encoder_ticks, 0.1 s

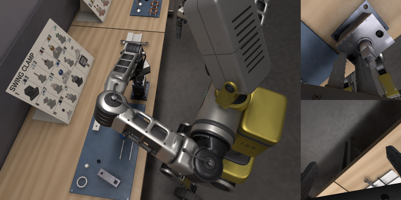R joints 0 103 20 122 -68 100 -130, 309 -360 234, 0 0 -100, 25 97 0, 110. L joints 105 0 -107 83 -73 75 39, 417 -66 109, 0 0 -100, -62 -78 0, 17. Torso joints 348. Base. Camera 108 393 898, 24 -44 -87, -90 -44 -2
2049,3218,2276,3432,1273,3183,573,110,3240,2051,828,2989,1223,2904,2497,17,348,0,0,2048

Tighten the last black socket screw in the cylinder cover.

2048,3221,2278,3430,1276,3182,573,110,3252,2049,816,2989,1237,2894,2544,0,347,0,0,2048
